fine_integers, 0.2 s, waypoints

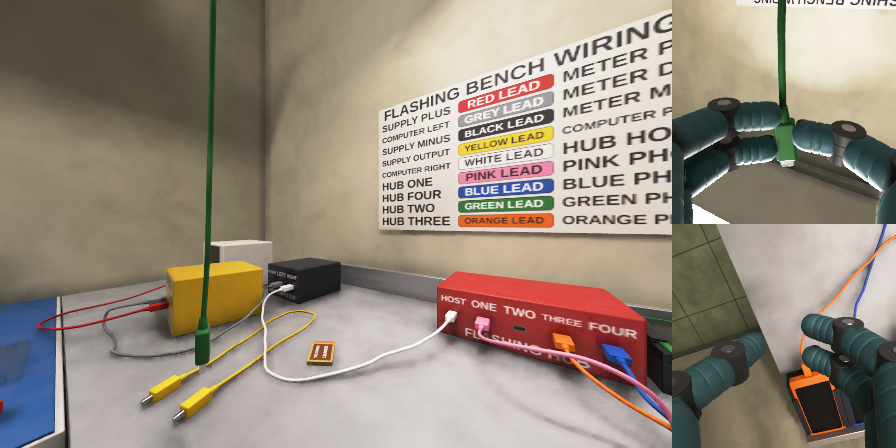R 394 -389 217, -1 0 -100, 32 95 0, 23, tips 0 -20 146, 12 19 147, -12 19 147. L 258 215 631, 88 -47 -4, 47 88 0, 6, tips 0 13 129, 12 -9 130, -12 -11 131. Base. Head 36 0. Camera 172 53 187, 81 59 0, 59 -81 0
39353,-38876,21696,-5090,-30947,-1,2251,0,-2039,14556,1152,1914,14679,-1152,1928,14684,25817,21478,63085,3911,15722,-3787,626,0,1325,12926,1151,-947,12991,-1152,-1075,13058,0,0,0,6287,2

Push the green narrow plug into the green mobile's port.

39377,-38881,21667,-5067,-30942,17,2267,0,-2044,14591,1151,1934,14671,-1151,1905,14690,25796,21505,63100,3911,15722,-3787,0,0,681,12540,1151,-468,12755,-1152,-467,12761,1,15,1,6269,2
